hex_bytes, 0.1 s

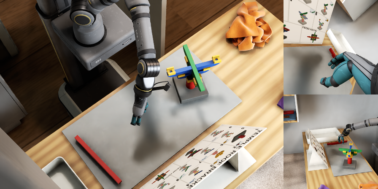R -44 1297 558, 1 100 2, -43 2 -90, 41, tips 13 12 105, 18 65 105, 3 66 105. Camera 2268, -3 89 45, 100 3 0

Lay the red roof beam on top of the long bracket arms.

77393E8727FA8038867F3800800800800800800800800800
